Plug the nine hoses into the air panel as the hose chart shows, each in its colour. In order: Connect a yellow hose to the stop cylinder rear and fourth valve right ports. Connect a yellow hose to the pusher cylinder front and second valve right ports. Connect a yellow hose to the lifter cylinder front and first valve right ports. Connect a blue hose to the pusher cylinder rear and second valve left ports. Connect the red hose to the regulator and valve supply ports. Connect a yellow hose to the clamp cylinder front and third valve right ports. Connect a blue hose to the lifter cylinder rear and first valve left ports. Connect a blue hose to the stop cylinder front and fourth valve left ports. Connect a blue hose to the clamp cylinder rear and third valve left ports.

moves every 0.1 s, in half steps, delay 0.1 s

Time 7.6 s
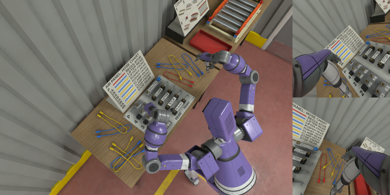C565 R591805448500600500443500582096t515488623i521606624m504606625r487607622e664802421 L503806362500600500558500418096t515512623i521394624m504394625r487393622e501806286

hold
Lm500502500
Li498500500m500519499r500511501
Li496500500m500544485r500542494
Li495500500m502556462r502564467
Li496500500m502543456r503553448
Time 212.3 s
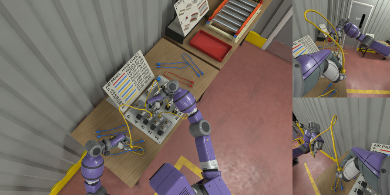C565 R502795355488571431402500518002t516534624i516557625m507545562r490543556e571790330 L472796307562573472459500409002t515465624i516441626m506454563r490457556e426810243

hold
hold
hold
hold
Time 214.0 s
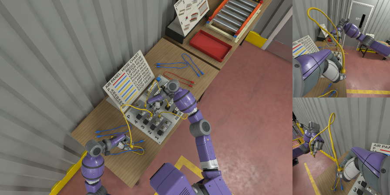C565 R502795355488571431402500518002t514534623i516557625m507545562r490543556e571790331 L472795308562573472459500409002t515465624i516441626m506454563r490457556e426810243

B504485503
B505481504
B506478504
B506477505
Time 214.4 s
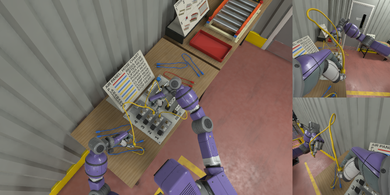C565 R506795360488571431401500517002t514534623i516557625m507545562r490543556e575790335 L477796312563573473460500408002t515465624i516441626m506454563r490457556e431810246

B506474505
B507472506
B508469507
B509466507
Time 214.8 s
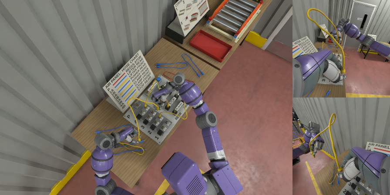C565 R512795366490571431401500515002t514534623i516557625m507545562r490543556e581790343 L484795318563573474462500408002t515465624i516441626m506454563r490457556e438810252

Rt504524490 B509464507
B509463508
B510462509
B510461508
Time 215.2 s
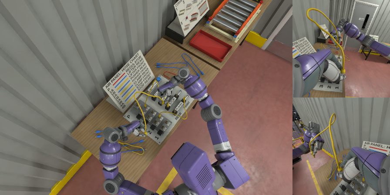C565 R521795376491571430401500513002t515534623i516557625m507545562r490543556e590790354 L493796327564573476464500407002t515465624i516441626m506454563r490457556e449810260

B510461508
B510460508
B511459509
B511459509
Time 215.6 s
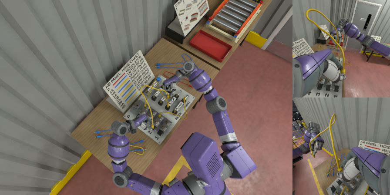C565 R530795387493571430401500510002t515534623i516557625m507545562r490543556e599790366 L503796337564573477466500406002t515465624i516441626m506454563r490457556e461810269

B510460509
B510460508
B510461508
B510463508
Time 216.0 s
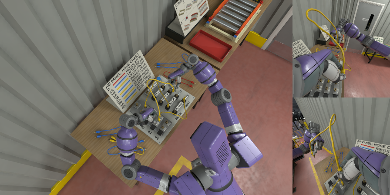C565 R538795398495571430400500508002t515534623i516557625m507545562r490543556e609790379 L513796348565573479468500405002t515465624i516441626m506454563r490457556e473810278

B509465508
Lt503484494 B508466507
B508468507
B508469506
